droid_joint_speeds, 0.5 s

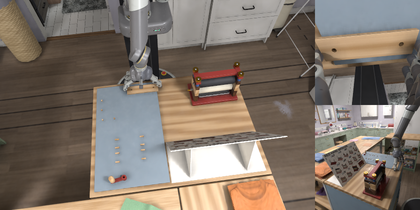R joints -9 28 -13 133 0 33 80, 401 -26 26, -15 -3 -99, -15 -99 5, 152, tips 0 -96 174, 30 93 176, 0 90 177, -30 88 178. Torso joints 805. Base. Camera 1213 -7 1055, -54 4 -84, 13 99 -4

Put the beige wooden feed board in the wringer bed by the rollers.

[0.00, 0.00, 0.00, 0.00, 0.00, 0.00, 0.00, 0.14, 0.000, 0.030, 0.010, 0.000, -0.007, 0.003, 0.000, -0.025, 0.009, 0.000, -0.024, 0.008, 0.000, 0.000, 0.000, 0.000]
